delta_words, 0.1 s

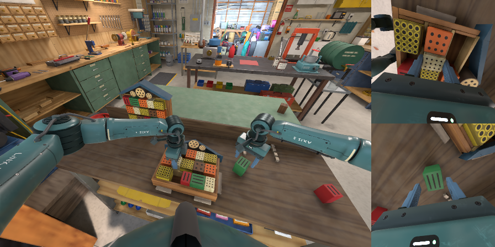R 265 496 342, 0 100 0, -70 0 71, 64. L -39 510 344, 1 100 -2, 25 1 97, 47. Base. Head 0 40. Camera 588, 0 64 77, 100 0 0

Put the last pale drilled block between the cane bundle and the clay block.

R right 0 L down 6 tipaway 1 close 9 B500500500
